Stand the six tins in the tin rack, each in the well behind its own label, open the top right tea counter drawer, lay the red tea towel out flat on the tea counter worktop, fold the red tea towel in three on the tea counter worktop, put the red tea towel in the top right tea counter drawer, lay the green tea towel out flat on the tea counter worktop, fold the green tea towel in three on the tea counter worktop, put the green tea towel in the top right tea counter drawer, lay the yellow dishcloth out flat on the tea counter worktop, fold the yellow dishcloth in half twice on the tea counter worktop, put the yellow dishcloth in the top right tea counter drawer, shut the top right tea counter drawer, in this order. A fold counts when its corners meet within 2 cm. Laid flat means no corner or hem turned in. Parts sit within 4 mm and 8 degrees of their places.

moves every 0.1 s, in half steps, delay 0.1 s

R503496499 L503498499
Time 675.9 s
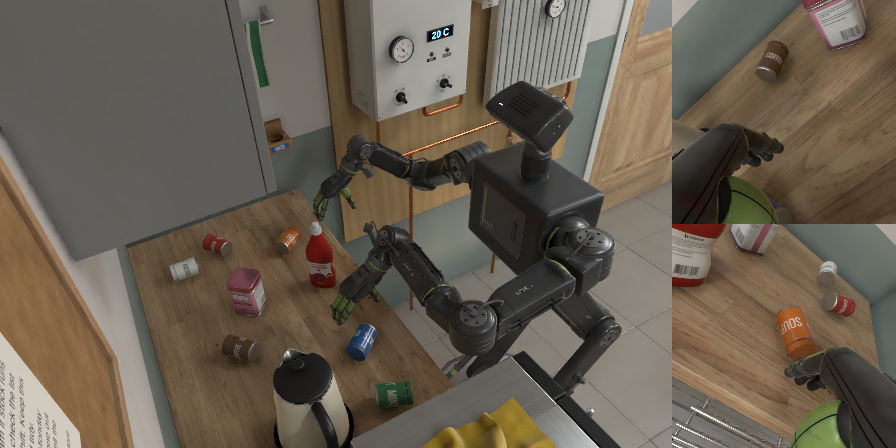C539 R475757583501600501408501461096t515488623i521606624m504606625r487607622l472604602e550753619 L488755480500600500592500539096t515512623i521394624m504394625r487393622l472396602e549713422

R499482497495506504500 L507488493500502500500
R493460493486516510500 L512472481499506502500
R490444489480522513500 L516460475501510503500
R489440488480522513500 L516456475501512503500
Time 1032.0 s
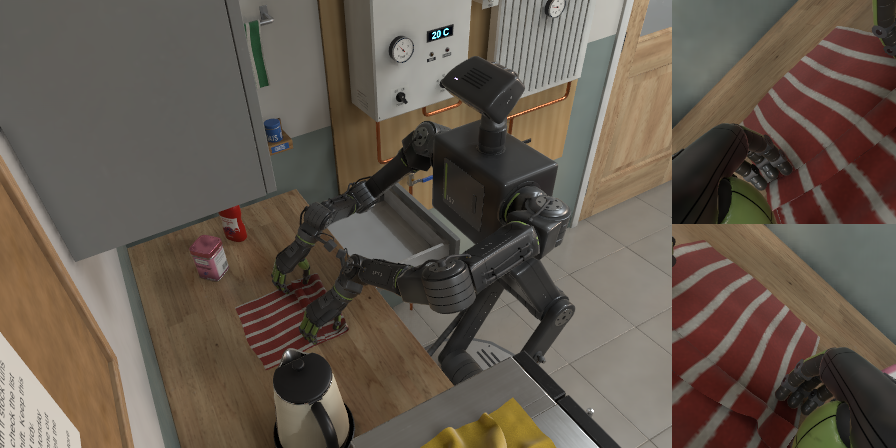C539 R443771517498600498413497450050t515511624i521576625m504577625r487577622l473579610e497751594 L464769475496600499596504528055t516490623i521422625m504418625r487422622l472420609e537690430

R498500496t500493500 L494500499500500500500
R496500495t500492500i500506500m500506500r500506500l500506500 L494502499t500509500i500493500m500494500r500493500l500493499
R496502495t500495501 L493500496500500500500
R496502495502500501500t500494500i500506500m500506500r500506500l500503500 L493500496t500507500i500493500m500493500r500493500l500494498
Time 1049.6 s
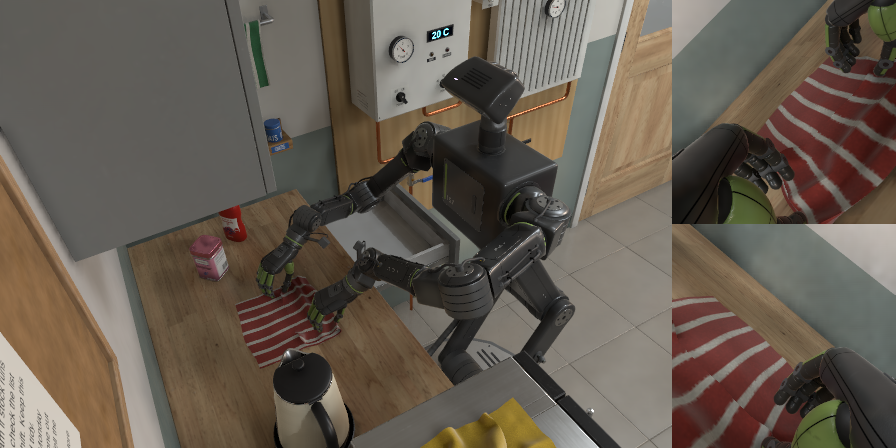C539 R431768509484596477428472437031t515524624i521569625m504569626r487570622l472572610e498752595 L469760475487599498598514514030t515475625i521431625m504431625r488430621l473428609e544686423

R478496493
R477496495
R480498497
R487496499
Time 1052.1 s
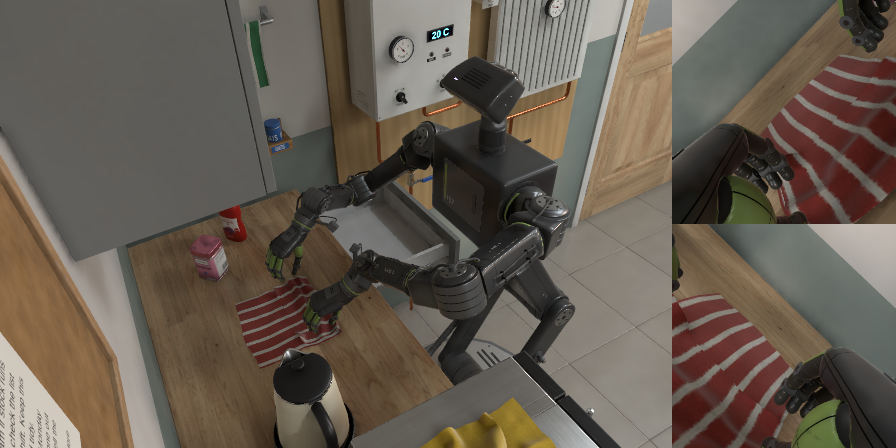C539 R442758517486598487426481435031t515524624i521569625m504569626r487570622l472572610e496749600 L466763476483598497597518517030t515475625i521431625m504431625r488430621l473428609e541689425

R519516507 L503512499
R517528506 L503514499
R515540507 L503514499
R511542505 L503514499
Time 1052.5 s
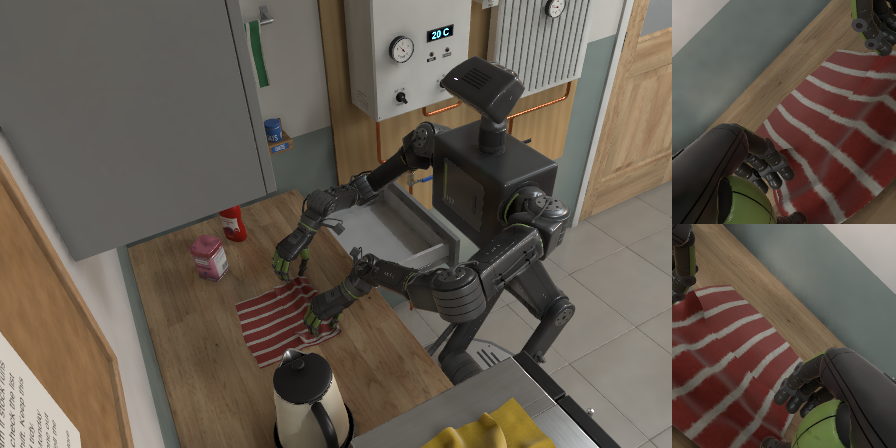C539 R445764518487598488426482435031t515524624i521569625m504569626r487570622l472572610e500751603 L466766476483598497597518517030t515475625i521431625m504431625r488430621l473428609e541691425

R506528501 L503508499
L503502499
R503498499
hold
L503498499
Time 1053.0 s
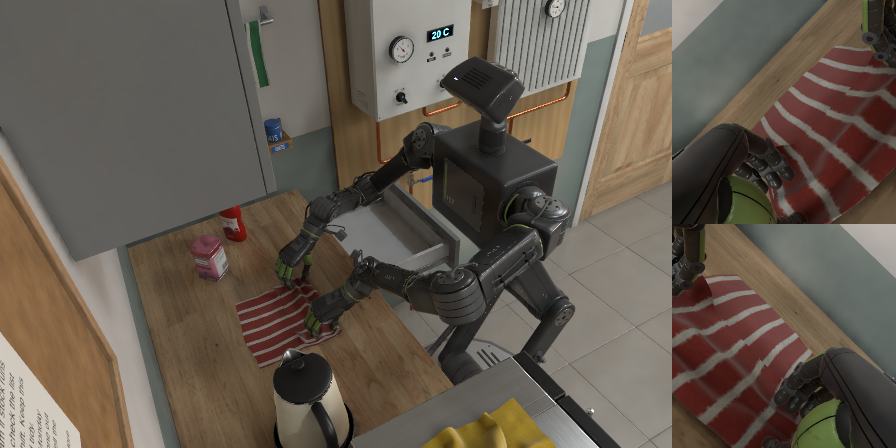C539 R446768518487598488426482435031t515524624i521569625m504569626r487570622l472572610e502752604 L466767476483598497597518517030t515475625i521431625m504431625r488430621l473428609e541693425

R503502499 L503502499
R503506499 L503506499
R501506498
R501504498 L503502499
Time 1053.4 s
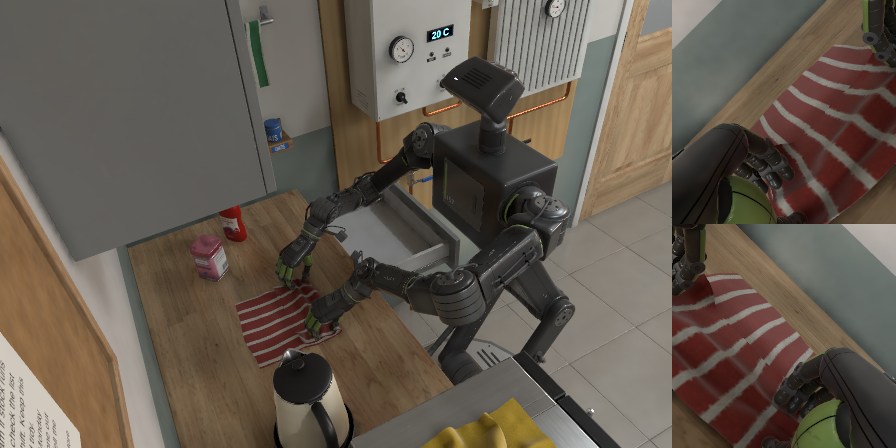C539 R446770518487598488426482435031t515524624i521569625m504569626r487570622l472572610e502753604 L466768476483598497597518517029t515475625i521431625m504431625r488430621l473428609e541693425

R503502499 Lt500501499
R503502499
R503504499 L502500501t499502500
hold
R504504500 L504500500
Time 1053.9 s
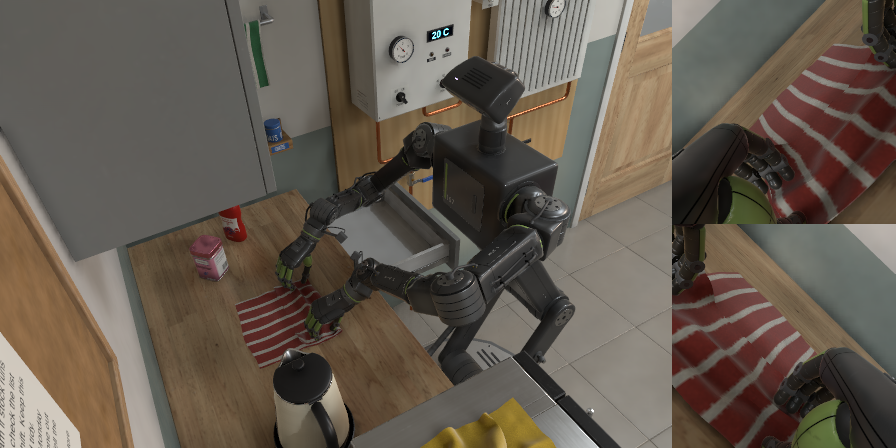C539 R446770518487598488426482435030t515524624i521569625m504569626r487570622l472572610e502753604 L466768476483598497597518517030t515475624i521431625m504431625r488430621l473428609e541694425

R508504503 L506502501
R513504506 L511502502
R515502507 L514500504t500502500
R518502509t501497501 L516502505
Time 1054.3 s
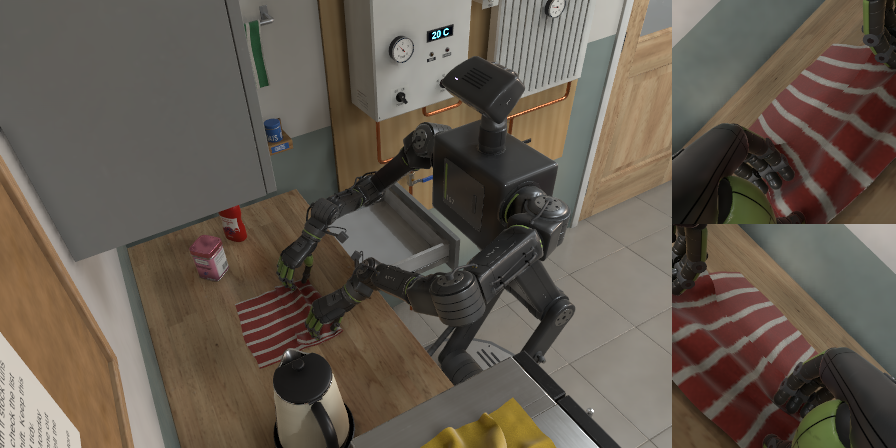C539 R447770519487598488426482435027t515527624i521569625m504569626r487570622l472572610e503753605 L467769476483598497597518517029t514474624i521431625m504431625r488430621l473428609e541694425

R520504510t501496501 L516502505t501503501
R520504510t501495501 L517502506t501504501
R520504510t501494501 L517502506
R518506509t501493501 L516502505
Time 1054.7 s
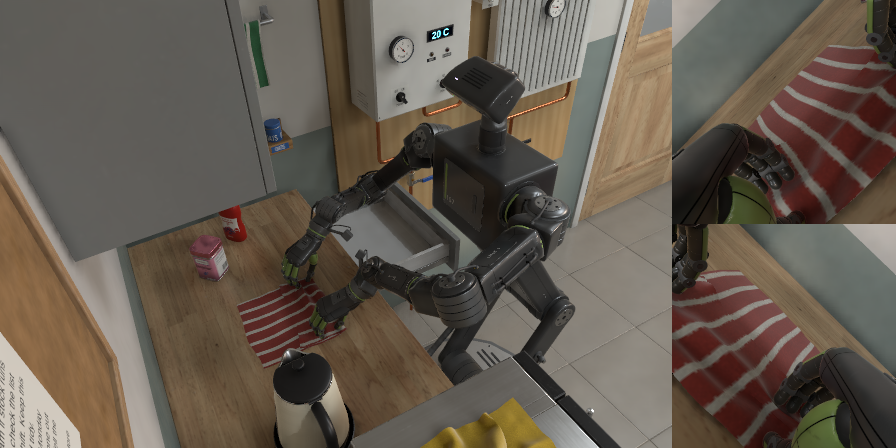C539 R450770521487598488426482435027t515528624i521569625m504569626r487570622l472572610e505753608 L470769477482598497597518517028t515474624i521431625m504431625r488430621l473428609e542694424

R516506508t501493501 L514504504t501505501
R514506508t500492501 L512504503
R512506507t500491501 L510502504t501506501
hold
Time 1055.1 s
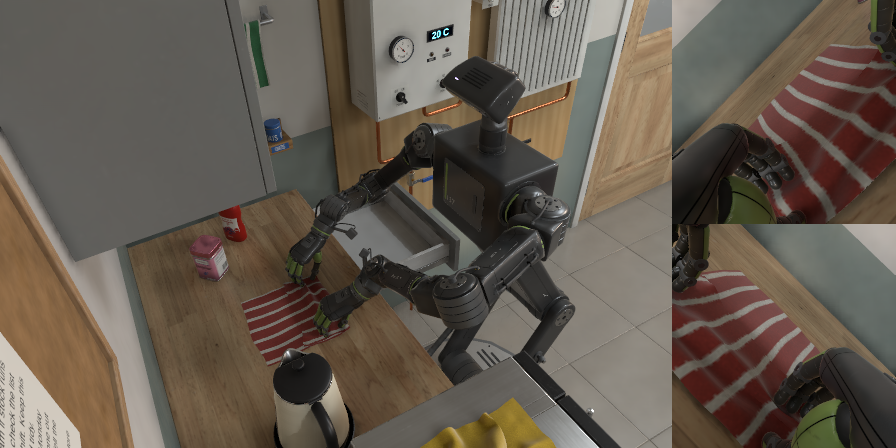C539 R453770522487598488426482435027t516527624i521569625m504569626r487570622l472572610e507753610 L472769478483598497597518517028t515474624i521431625m504431625r488430621l473428609e542695424

Rt500491502
Rt500491502
L504504500t500506501
R504504500 L504500500
R504488500t499491501 L504484500
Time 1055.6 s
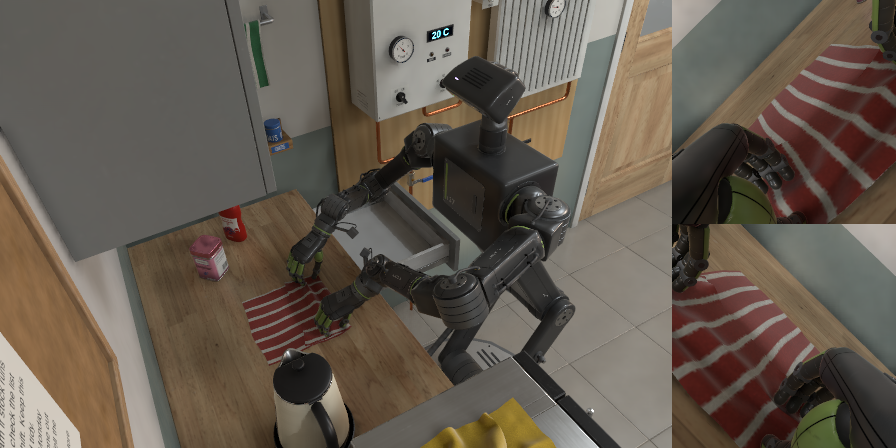C539 R453770523487598488426482435029t516525624i521569625m504569626r487570622l472572610e507753610 L472769478483598497597518517029t515475624i521431625m504431625r488430621l473428609e542695424

R504468500 L502464501
R500454500t499497500 L498452499t500501500
R498448499t500505499 L498450496t500497499e506464499
R493450496t500507499 L494450494t500496499e506462499
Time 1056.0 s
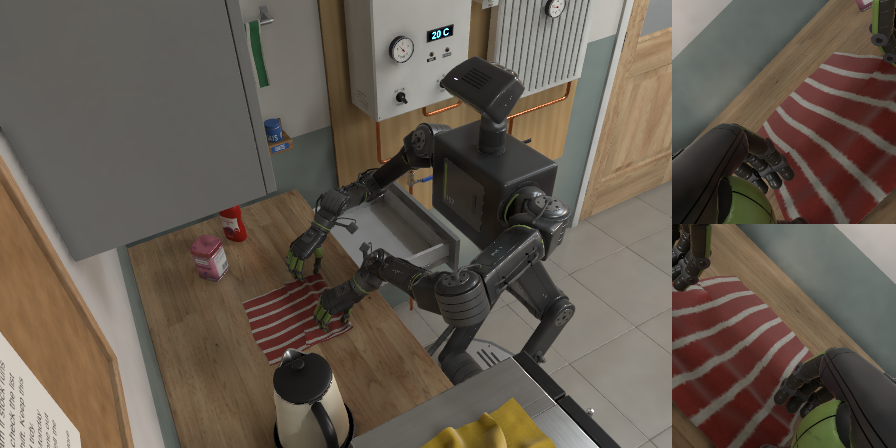C539 R453763523487598488426482435037t515517625i521569625m504569626r487570622l472572610e503751608 L472762478483598497597518517034t515480625i521431625m504431625r488430621l473428609e543689423

R490454494 L490454494
R493470493 L492470495t500498500
R499490497
hold
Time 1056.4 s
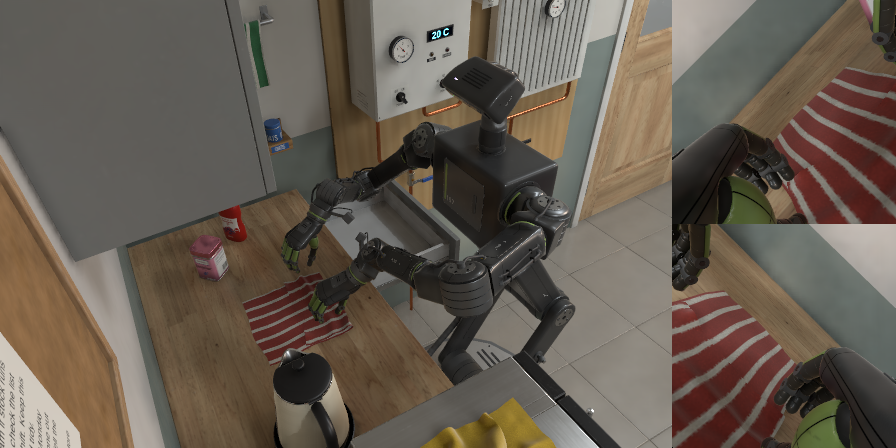C539 R451756522487598488426482435031t515524624i521569625m504569626r487570622l472572610e499749606 L470754477483598497597518517031t515476624i521431625m504431625r488430621l473428609e544685423

L502496501
R504498498 L501496498t500499500i500501500r500501500l500501500
R508494484499492502500 L487498490499506497500
R513488468499482502500 L475500480501512494500
